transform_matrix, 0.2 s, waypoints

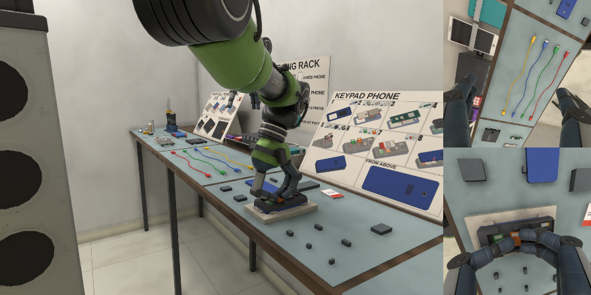R 355 -133 28, 22 -7 -97, 94 -26 23, 6, tips 0 -12 129, 12 11 131, -12 11 131. L 636 237 218, -10 0 -100, -100 0 10, 126, tips 0 75 145, 12 -74 147, -12 -74 147. Base. Camera -132 -477 280, 66 72 -21, 74 -68 -2
right matrix: 0.267 0.938 0.219 0.355 0.964 -0.259 -0.067 -0.133 -0.006 0.229 -0.973 0.028; gripper: 0.006; thumb: 0.000 -0.012 0.129; index: 0.012 0.011 0.131; middle: -0.012 0.011 0.131
left matrix: -0.001 -0.995 -0.099 0.636 -1.000 0.001 -0.001 0.237 0.001 0.099 -0.995 0.218; gripper: 0.126; thumb: 0.000 0.075 0.145; index: 0.012 -0.074 0.147; middle: -0.012 -0.074 0.147
base: 0.000 0.000 0.000

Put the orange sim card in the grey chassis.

right matrix: 0.268 0.938 0.219 0.355 0.964 -0.259 -0.067 -0.133 -0.006 0.229 -0.973 0.028; gripper: 0.008; thumb: 0.000 -0.014 0.129; index: 0.012 0.013 0.131; middle: -0.012 0.013 0.131
left matrix: -0.001 -0.995 -0.101 0.636 -1.000 0.001 -0.001 0.237 0.002 0.101 -0.995 0.218
